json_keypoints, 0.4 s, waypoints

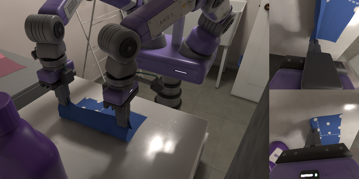R 600 -140 78, -1 0 -100, -100 -6 1, 3. L 588 68 78, -1 0 -100, -100 -6 1, 2. Camera 916 291 457, -71 -41 -57, -49 87 0
{"right": {"points": [600.3, -139.9, 198.0, 611.0, -139.3, 78.0, 588.5, -140.6, 78.1]}, "left": {"points": [588.4, 67.9, 198.1, 576.5, 67.4, 78.2, 599.0, 68.7, 78.0]}}

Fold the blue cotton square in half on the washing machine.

{"right": {"points": [603.0, -139.2, 194.6, 615.9, -138.6, 74.6, 590.3, -140.0, 74.6]}, "left": {"points": [590.4, 68.6, 194.9, 577.7, 67.9, 74.9, 603.2, 69.4, 74.9]}}
